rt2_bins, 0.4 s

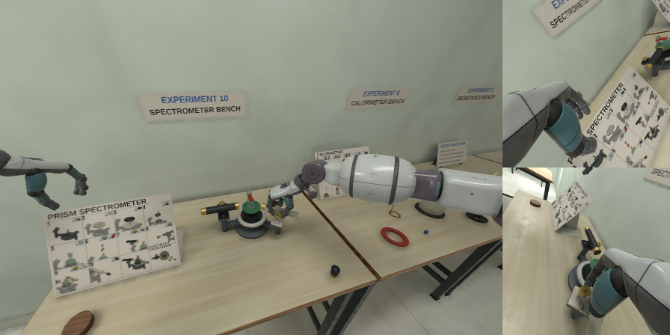R 662 -212 1029, -2 0 -100, 49 87 -1, 10, tips 22 39 153, 23 83 154, 9 55 81. L 663 517 1207, 0 0 -100, -94 34 0, 52, tips 21 -22 153, 33 -94 154, 9 -95 154. Base. Head -9 29. Camera 145 -14 1555, 87 -13 -48, -15 -99 0

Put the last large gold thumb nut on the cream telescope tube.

0 127 129 122 128 128 128 255 128 128 128 128 128 128 128 128 128 128 128 128 128 128 128 143 128 128 128 128 128 128 128 128 128 128 128 128 128 128
